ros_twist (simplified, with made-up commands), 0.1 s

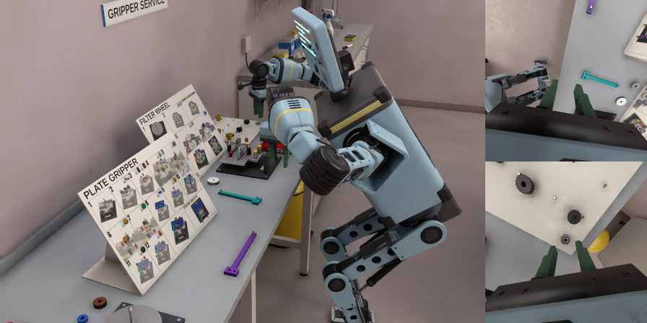R 465 -447 61, 1 0 -100, 51 -86 1, 36. L 350 270 172, -1 1 -100, 97 -24 -1, 32. Base. Camera 321 1596 828, 10 -89 -44, -99 -10 -1

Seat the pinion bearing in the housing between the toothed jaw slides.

right_twist: {linear: {x: 0.003, y: 0.005, z: -0.031}, angular: {x: 0.00, y: 0.00, z: 0.00}}
right_gripper: {position: 0.036}
left_twist: {linear: {x: 0.000, y: 0.000, z: 0.000}, angular: {x: 0.00, y: 0.00, z: 0.00}}
left_gripper: {position: 0.032}
cmd_vel: {linear: {x: 0.000, y: 0.000}, angular: {z: 0.00}}
